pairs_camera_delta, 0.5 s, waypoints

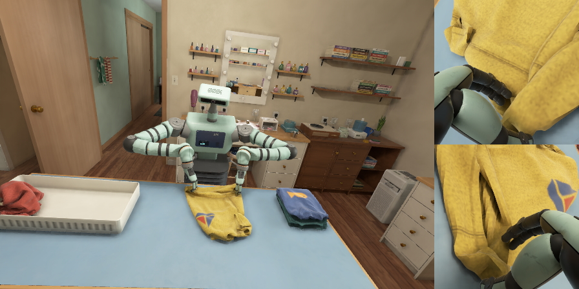R -151 230 1088, -28 78 57, 58 60 -55, 51, tips 12 8 104, 18 72 105, 3 71 105. L 112 248 1117, -11 74 67, 4 -67 74, 51, tips 12 -8 105, 18 -71 105, 3 -71 106. Base. Camera 1514, 11 -91 -41

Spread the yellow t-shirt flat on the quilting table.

R: position x=+2 y=-29 z=-20 rotation rx=-0.8 ry=+7.4 rz=+3.3 grip=+1 thumb thumb_x=+0 thumb_y=-1 thumb_z=+0 index index_x=+0 index_y=+1 index_z=+0 middle middle_x=+0 middle_y=+1 middle_z=+0 | L: position x=+7 y=-28 z=-19 rotation rx=-1.8 ry=+3.7 rz=+1.6 grip=+1 thumb thumb_x=+0 thumb_y=+1 thumb_z=+0 index index_x=+0 index_y=-1 index_z=+0 middle middle_x=+0 middle_y=-1 middle_z=+0 | base forward=+0 left=+0 turn_left=+0.0
